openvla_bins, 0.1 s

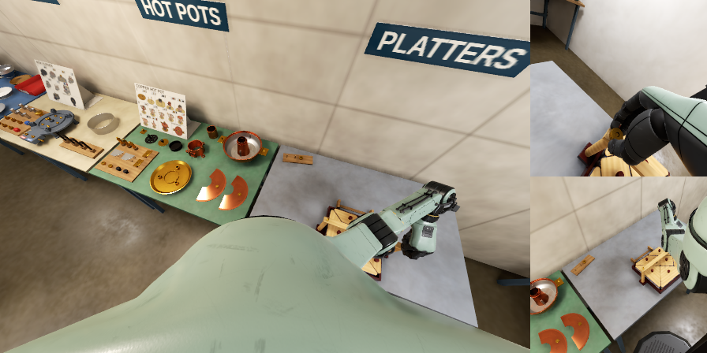R 590 286 736, 0 54 84, -19 83 -53, 17, tips 19 38 148, 30 74 150, 8 74 149, -14 52 67. Base. Camera 1775, 0 -54 -84

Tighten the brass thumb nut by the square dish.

128 128 128 128 128 128 7 128 126 129 128 130 129 128 129 129 128 128 128 128 128 128
